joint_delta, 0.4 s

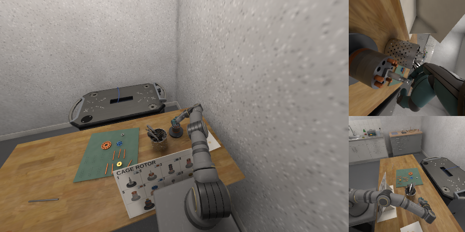R joints 13 82 -28 40 -93 -97 -12, 617 -40 144, 65 52 -56, -62 78 0, 8, tips 14 25 90, 15 54 92, 5 37 62. Torso joints 593. Base. Camera 18 134 817, 67 -21 -71, -30 -95 0

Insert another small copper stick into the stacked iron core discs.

R489453494537495487508501t500501500i500500500m500500500 B500500500
